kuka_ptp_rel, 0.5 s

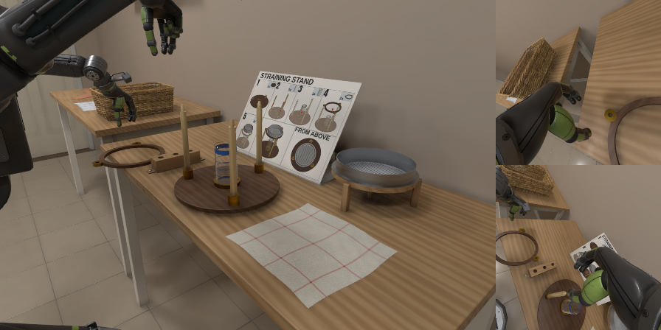R joints 122 21 -86 102 96 -73 48, 418 46 359, 0 0 -100, 79 61 0, 42, tips 15 18 124, 24 75 125, 7 76 125, -10 40 66, -21 39 60. L joints 61 88 -69 118 50 -73 77, 416 468 92, -3 0 -100, -77 -64 2, 61, tips 14 -9 125, 23 -85 125, 6 -85 125, -9 -40 66, -21 -39 59. Torso joints 359. Base. Camera 100 -777 395, 53 76 -38, 82 -58 -1

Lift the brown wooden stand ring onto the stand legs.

R: PTP_REL {A1 -5.85, A2 -8.74, A3 -3.11, A4 2.42, A5 -6.81, A6 8.06, A7 2.05}
R: GRIP(42.1)
L: PTP_REL {A1 0.13, A2 -4.90, A3 0.41, A4 0.77, A5 -3.20, A6 -9.40, A7 10.59}
L: GRIP(61.0)
